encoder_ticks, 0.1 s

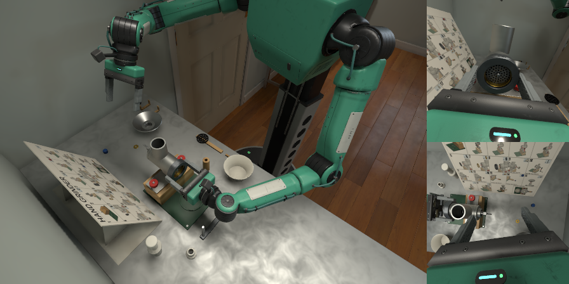R joints 69 36 -60 102 62 -86 27, 672 -131 344, 40 22 -89, 50 -87 1, 93. L joints 16 17 -17 83 108 -61 93, 614 79 158, 25 -97 -1, -97 -25 -2, 78. Torso joints 821. Base. Camera 788 507 864, -38 -51 -77, -81 58 2
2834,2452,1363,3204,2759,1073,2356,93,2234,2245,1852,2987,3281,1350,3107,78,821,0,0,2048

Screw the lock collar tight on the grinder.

2835,2452,1364,3205,2759,1073,2357,93,2227,2227,1875,2988,3259,1334,2871,68,821,0,0,2048
